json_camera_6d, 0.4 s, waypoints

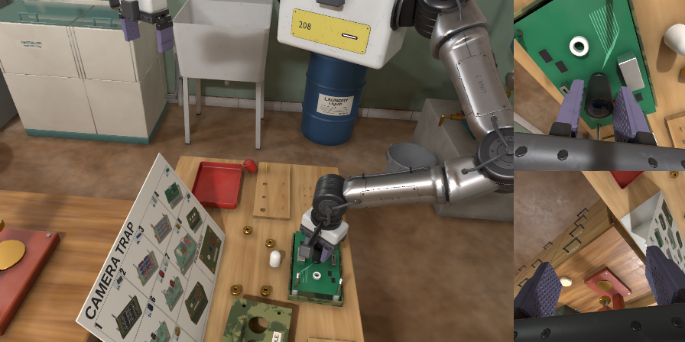R -246 -299 880, -4 78 63, 84 37 -40, 94. L 150 188 934, -5 78 63, -74 -45 50, 35. Base. Camera 803, 4 -78 -63
{"right": {"position": [-0.246, -0.299, 0.880], "rotation": [0.545, -0.509, 0.666, 0.837, 0.371, -0.402], "gripper": 0.094}, "left": {"position": [0.150, 0.188, 0.934], "rotation": [-0.669, 0.445, -0.595, -0.742, -0.448, 0.499], "gripper": 0.035}, "base": [0.000, 0.000, 0.000]}

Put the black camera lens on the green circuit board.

{"right": {"position": [-0.246, -0.299, 0.879], "rotation": [0.545, -0.509, 0.666, 0.837, 0.371, -0.402], "gripper": 0.094}, "left": {"position": [0.150, 0.189, 0.935], "rotation": [0.264, 0.616, -0.742, -0.964, 0.138, -0.228], "gripper": 0.035}, "base": [0.000, 0.000, 0.000]}
